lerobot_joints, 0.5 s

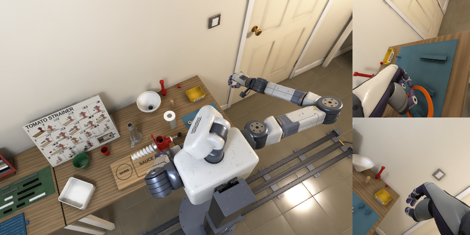R joints 80 101 -96 126 48 -21 40, 476 -397 1124, 37 8 -93, 91 19 38, 8, tips 15 35 125, 23 59 125, 6 59 125, -10 40 66, -22 39 60. L joints 34 -9 -91 76 -2 -75 55, 375 -197 827, 10 20 -98, -82 56 3, 0, tips 17 -34 106, 19 -52 108, 7 -45 64, -10 -43 57, -21 -41 52. Torso joints 840. Base. Camera -215 212 2270, 48 -16 -86, -43 -90 -7
{"right_j1.pos": 80.1, "right_j2.pos": 101.0, "right_j3.pos": -96.2, "right_j4.pos": 125.7, "right_j5.pos": 47.6, "right_j6.pos": -20.9, "right_j7.pos": 39.8, "right_grip.pos": 9, "right_thumb_x.pos": 15.5, "right_thumb_y.pos": 35.3, "right_thumb_z.pos": 124.6, "right_index_x.pos": 23.4, "right_index_y.pos": 58.7, "right_index_z.pos": 125.3, "right_middle_x.pos": 6.1, "right_middle_y.pos": 58.8, "right_middle_z.pos": 125.4, "right_ring_x.pos": -9.6, "right_ring_y.pos": 40.2, "right_ring_z.pos": 66.3, "right_little_x.pos": -21.6, "right_little_y.pos": 39.2, "right_little_z.pos": 60.0, "left_j1.pos": 34.1, "left_j2.pos": -9.0, "left_j3.pos": -90.8, "left_j4.pos": 76.5, "left_j5.pos": -1.7, "left_j6.pos": -75.1, "left_j7.pos": 55.5, "left_grip.pos": 0, "left_thumb_x.pos": 16.9, "left_thumb_y.pos": -33.6, "left_thumb_z.pos": 106.2, "left_index_x.pos": 19.0, "left_index_y.pos": -52.2, "left_index_z.pos": 108.0, "left_middle_x.pos": 6.6, "left_middle_y.pos": -44.7, "left_middle_z.pos": 64.3, "left_ring_x.pos": -10.1, "left_ring_y.pos": -42.5, "left_ring_z.pos": 57.3, "left_little_x.pos": -21.5, "left_little_y.pos": -41.0, "left_little_z.pos": 52.5, "t1.pos": 839.7, "forward.pos": 0.0, "left.pos": 0.0, "turn_left.pos": 0.0}

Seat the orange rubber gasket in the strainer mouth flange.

{"right_j1.pos": 80.1, "right_j2.pos": 101.1, "right_j3.pos": -96.2, "right_j4.pos": 125.6, "right_j5.pos": 47.6, "right_j6.pos": -20.8, "right_j7.pos": 39.8, "right_grip.pos": 9, "right_thumb_x.pos": 15.5, "right_thumb_y.pos": 35.3, "right_thumb_z.pos": 124.6, "right_index_x.pos": 24.0, "right_index_y.pos": 59.0, "right_index_z.pos": 125.3, "right_middle_x.pos": 6.1, "right_middle_y.pos": 58.7, "right_middle_z.pos": 125.4, "right_ring_x.pos": -9.7, "right_ring_y.pos": 40.2, "right_ring_z.pos": 66.4, "right_little_x.pos": -21.4, "right_little_y.pos": 39.2, "right_little_z.pos": 60.1, "left_j1.pos": 33.2, "left_j2.pos": -9.0, "left_j3.pos": -91.2, "left_j4.pos": 74.9, "left_j5.pos": -1.7, "left_j6.pos": -73.4, "left_j7.pos": 55.3, "left_grip.pos": 0, "left_thumb_x.pos": 19.3, "left_thumb_y.pos": -52.7, "left_thumb_z.pos": 95.6, "left_index_x.pos": 23.2, "left_index_y.pos": -34.4, "left_index_z.pos": 93.8, "left_middle_x.pos": 6.6, "left_middle_y.pos": -44.6, "left_middle_z.pos": 63.5, "left_ring_x.pos": -10.1, "left_ring_y.pos": -42.5, "left_ring_z.pos": 56.5, "left_little_x.pos": -21.4, "left_little_y.pos": -42.0, "left_little_z.pos": 51.6, "t1.pos": 839.7, "forward.pos": 0.0, "left.pos": -0.2, "turn_left.pos": 0.0}
